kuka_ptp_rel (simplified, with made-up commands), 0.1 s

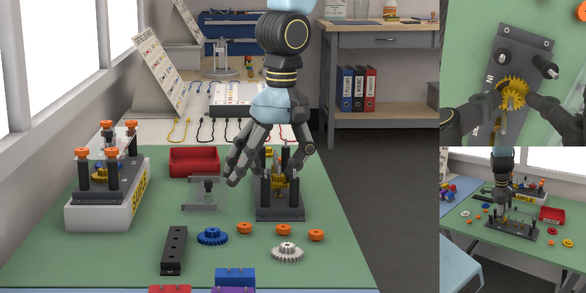R joints -1 38 17 129 -36 17 19, 539 139 74, 2 1 -100, 86 51 2, 29, tips 0 -26 175, 30 103 173, 0 27 179, -30 96 175. Torso joints 567. Base. Camera 284 1317 462, 29 -92 -27, -95 -30 -1

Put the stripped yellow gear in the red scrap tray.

PTP_REL {A1 0.85, A2 -0.93, A3 0.99, A4 0.17, A5 0.68, A6 0.91, A7 -0.67}
GRIP(14.0)
